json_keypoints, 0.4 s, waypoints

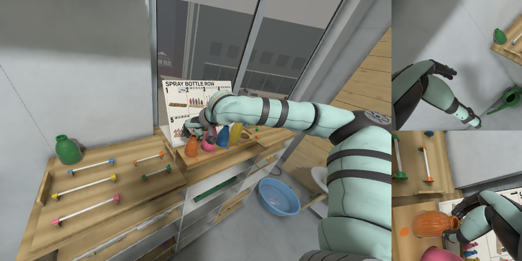R 557 -282 119, 17 -29 -94, 85 52 -1, 31, tips 12 17 104, 18 61 106, 3 61 105. L 411 372 336, 0 0 -100, -100 0 0, 81, tips 13 10 103, 18 -89 104, 3 -90 105. Base. Head -31 19. Camera 226 -48 414, 68 -49 -55, -50 -85 15
{"right": {"points": [536.1, -246.6, 231.6, 534.9, -294.9, 118.8, 578.5, -268.4, 118.6], "thumb": [12.2, 17.0, 104.4], "index": [17.5, 61.0, 105.6], "middle": [3.2, 60.5, 104.9]}, "left": {"points": [410.4, 372.2, 455.6, 360.4, 372.5, 335.5, 461.0, 372.4, 335.7], "thumb": [12.7, 10.4, 103.3], "index": [17.8, -89.1, 104.3], "middle": [3.4, -89.5, 105.2]}, "base": [0.0, 0.0, 0.000], "head": [-0.548, 0.337]}

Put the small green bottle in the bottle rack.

{"right": {"points": [539.0, -237.0, 255.9, 534.7, -287.7, 143.1, 585.4, -255.7, 142.8], "thumb": [12.2, 13.0, 104.4], "index": [17.5, 65.8, 105.6], "middle": [3.2, 65.4, 104.9]}, "left": {"points": [410.3, 372.0, 455.7, 360.2, 372.3, 335.6, 460.8, 372.1, 335.8]}, "base": [0.0, -0.2, -0.001]}
